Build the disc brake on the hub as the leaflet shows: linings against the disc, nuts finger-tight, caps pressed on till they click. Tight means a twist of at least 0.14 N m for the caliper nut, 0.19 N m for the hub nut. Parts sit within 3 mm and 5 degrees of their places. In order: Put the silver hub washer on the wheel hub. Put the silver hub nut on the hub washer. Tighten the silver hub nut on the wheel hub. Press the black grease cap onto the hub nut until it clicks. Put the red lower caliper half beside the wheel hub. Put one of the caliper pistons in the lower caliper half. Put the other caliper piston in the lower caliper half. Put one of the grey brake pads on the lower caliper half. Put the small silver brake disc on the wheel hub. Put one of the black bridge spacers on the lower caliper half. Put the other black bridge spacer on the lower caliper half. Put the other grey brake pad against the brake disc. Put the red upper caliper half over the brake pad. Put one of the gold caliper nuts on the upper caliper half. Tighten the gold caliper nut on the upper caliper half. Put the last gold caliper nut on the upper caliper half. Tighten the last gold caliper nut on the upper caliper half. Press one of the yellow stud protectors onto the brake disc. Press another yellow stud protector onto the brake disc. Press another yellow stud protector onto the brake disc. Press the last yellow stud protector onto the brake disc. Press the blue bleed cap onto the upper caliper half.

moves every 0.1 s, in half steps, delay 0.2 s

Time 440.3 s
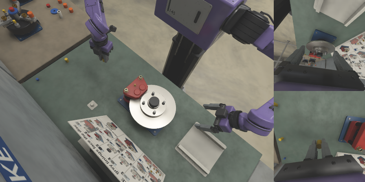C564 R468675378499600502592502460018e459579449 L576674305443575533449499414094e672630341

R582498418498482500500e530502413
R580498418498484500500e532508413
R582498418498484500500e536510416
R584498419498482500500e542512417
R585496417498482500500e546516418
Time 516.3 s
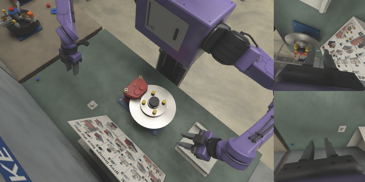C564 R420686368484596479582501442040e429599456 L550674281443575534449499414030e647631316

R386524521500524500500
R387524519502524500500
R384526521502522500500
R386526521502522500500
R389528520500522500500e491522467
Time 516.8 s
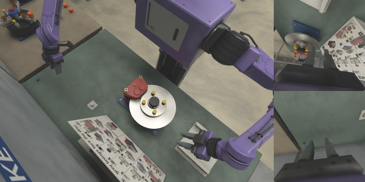C564 R397692373482597482571501430037e428602453 L550674281443575533449499414030e647631316

R398532515500518500500
R409538512500514500500
R425544505500510502500
R441548499
R454548496
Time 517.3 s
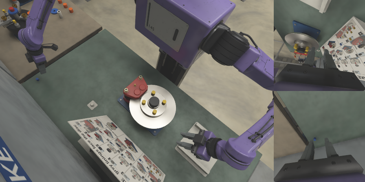C564 R375699376480597486561501421037e426607445 L550674281443575533449499414030e647632316

R464544496
R474534496
R482524496
R488512497
hold
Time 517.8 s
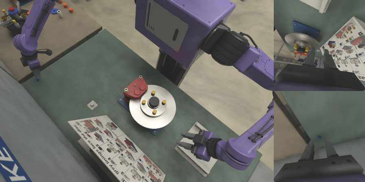C564 R366708376480597486560501420037e425613437 L550674281443575534449499414030e647632316

R498502500
hold
hold
hold
R500502500
R498508498500500500497
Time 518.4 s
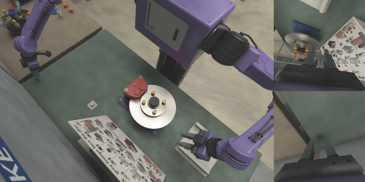C564 R365709375479597486560501420037e425614436 L550674281443575534449499414030e647632316

R497516497500500500507
R495526495500500500496
R494532492
R492536492500500500497
R492536492
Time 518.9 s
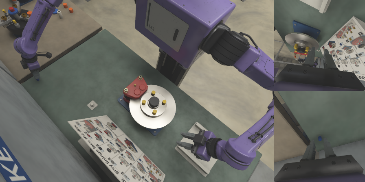C564 R365713375479597486560501420030e425616434 L550674281443575534449499414030e647632316

R494534492
R495526495
R495518495
hold
hold
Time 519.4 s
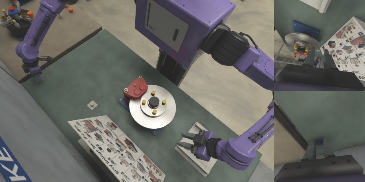C564 R363719373479597486560501420027e426622429 L550674281443575534449499414030e647632316

hold
R500500500500500500473
hold
hold
hold
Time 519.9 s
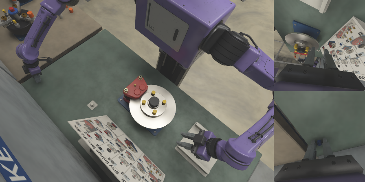C564 R363720373479597486560501420013e426622428 L550674281443575534449499414030e647632316

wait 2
R502494502
R503488503
R507476504
R516464502500498500500e495472530
R533452501500494500500
R550446497500490500500
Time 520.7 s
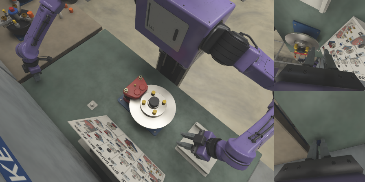C564 R364716373479597486560501420013e426619431 L550674281443575534449500414030e647631316

R571446494500484500500
R588448492500482498500
R601450488500478498500
R606452485500478498500e507462551
R608452486500476498500e508470547
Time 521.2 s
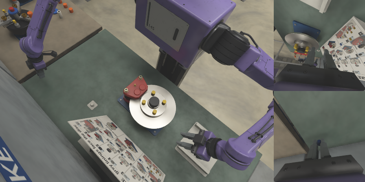C564 R378705372480597483568501427013e425608442 L550674281443575534448500414030e647631316

R608454486500476498500e509474543
R607452488500476498500e508476539
R607454488502476500500e509478533
R607456490502478500500
R607460488500478500500
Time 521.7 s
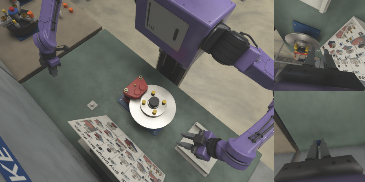C564 R400695369484597480579501439013e427602451 L550674281443575534448500414030e647631316

R609458488500478498500
R610458486500476498500
R612458487500476498500e503484503
R612458485500476498500e501484496
R613462483500474498500e499480485
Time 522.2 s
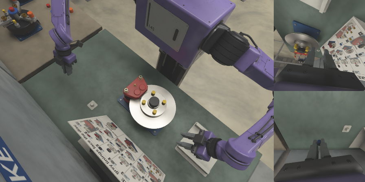C564 R423686366487597478588501453013e429598454 L550674281443575534448499414030e647631316

R613466481502472500500e500476473
R614474477500470500500e498476463
R614480477500470500500e499476452
R616484477500470498500e498476444
R616484479500468498500e500476436
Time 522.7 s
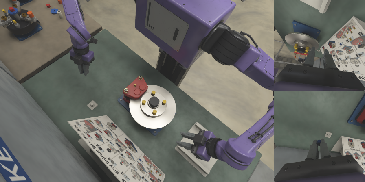C564 R446680362491597476596502471013e428593449 L550674281443575534449499414030e647631316

R618484480500468498500e503474433
R618482480500468500500e507472426
R618484480500470500500e510474420
R618484480500470500500
R618488480500470498500
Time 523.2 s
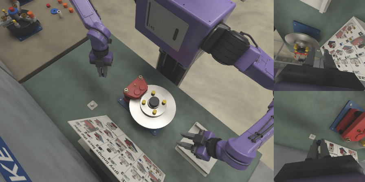C564 R470676358496597475600502494013e429588434 L550674281443575534449499414030e647631316

R615490481500470498500
R606494483498472498500e526490416
R593498487498476498500e526496424
R574508488498482498500e521504435
R556516488e521508443
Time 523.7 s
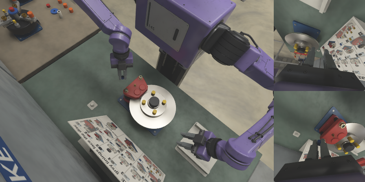C564 R493674354502597475599502514013e434583415 L550674281443575534449499414030e647631316

R542522489e518512451
R533524491500498500500
R527524492
R522522495
R517518498
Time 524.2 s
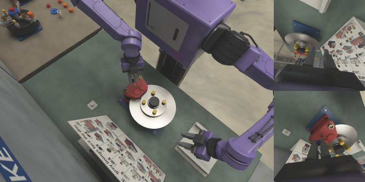C564 R502679351503597476598501519013e438585404 L550674281443575534449499414030e647631316

R511512498
hold
hold
hold
R500500500
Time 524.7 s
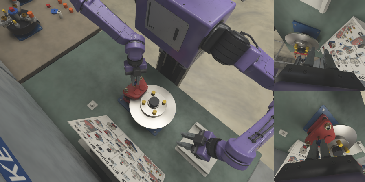C564 R504681351503597475598501519013e440586401 L550674281443575534449499414030e647631316

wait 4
R498502500
R498506502
R498508502
R498510502
R500510500
R500510500
R502510500
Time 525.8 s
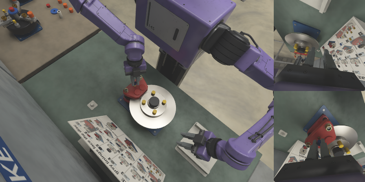C564 R504683351503597475598501519013e439587400 L550674281443575534449499414030e647631316

R500508502
R500506502
hold
R500502500
hold
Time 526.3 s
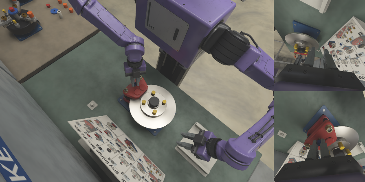C564 R504684351503597475598501519013e440588400 L550674281443575534449499414030e647631316

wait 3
R500502502
hold
R500504500
R500506500
R500508500
R500508500
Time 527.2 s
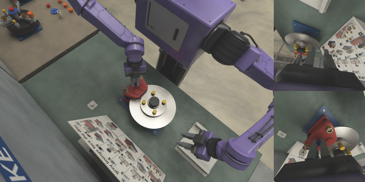C564 R504685351503597475598501519013e440589399 L550674281443575534449499414030e647631316

R500510500
R500512502
R498516502
R498516500
R500518500
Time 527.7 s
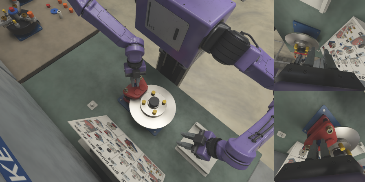C564 R504686351503597475598501519013e440589399 L550674281443575534449499414030e647631316

hold
R498520500
Re497518495
hold
hold
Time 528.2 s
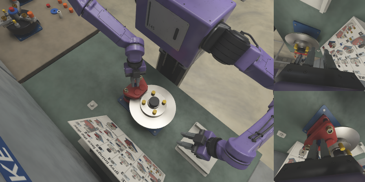C564 R504686351503597474598502519013e439589399 L550674281443575533449499414030e647631316

hold
R498514500
R498510500
R498506500
R498504500502500500517
R498502500
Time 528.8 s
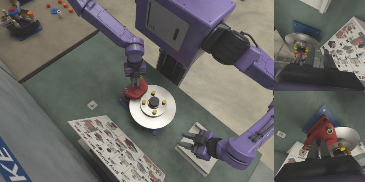C564 R504686351503597475598501519013e439589399 L550674281443575534449499414030e647631316

hold
hold
hold
R502492502
R501484504500500500508
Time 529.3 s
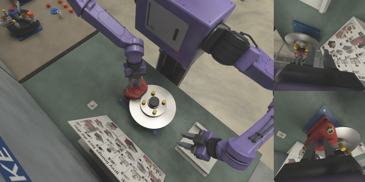C564 R504686351503597476598502519030e439589399 L550674281443575534449499414030e647631316

R499472506
R498464508500500500514
R498462508
R501468506e496484519
R501480504
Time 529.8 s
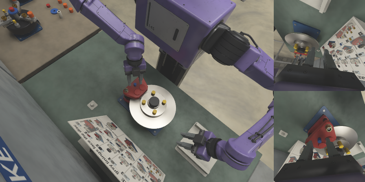C564 R504680352503597475598502519044e439585402 L550674281443575534449499414030e647631316

hold
hold
hold
R496498501500502500505 L500500500500500500506
R491496504500504500507 L500500500500500500512
R480492508500506500500
